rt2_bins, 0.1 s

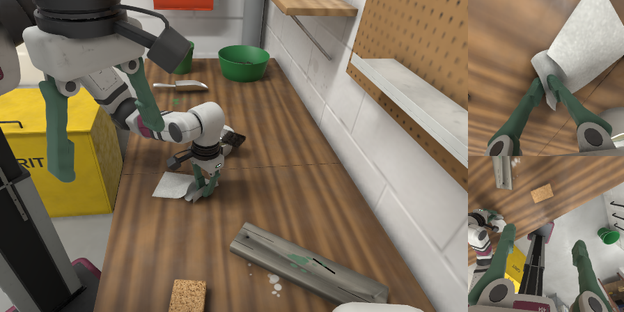R 526 42 390, 0 0 -100, 0 -100 0, 100. L 397 337 17, -1 -2 -100, -99 12 1, 6. Camera 788 -106 594, -45 65 -62, 80 60 5

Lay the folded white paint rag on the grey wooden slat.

0 128 128 128 128 128 128 0 136 121 129 128 126 104 241
